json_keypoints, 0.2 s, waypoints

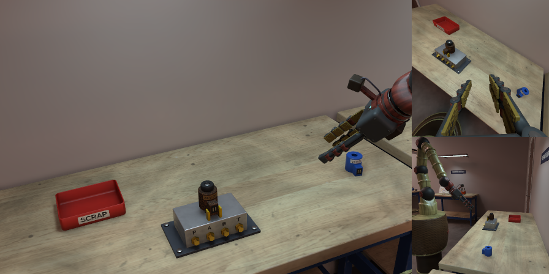R 412 -197 240, 68 -3 -74, 23 -94 25, 46. Camera -47 556 720, 68 -58 -46, -67 -74 -5
{"arm": {"points": [331.2, -193.3, 328.4, 404.8, -165.3, 231.9, 420.2, -227.7, 248.5]}}

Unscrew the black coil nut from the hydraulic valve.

{"arm": {"points": [371.1, -165.2, 330.0, 434.1, -138.6, 225.9, 450.8, -201.0, 241.3]}}
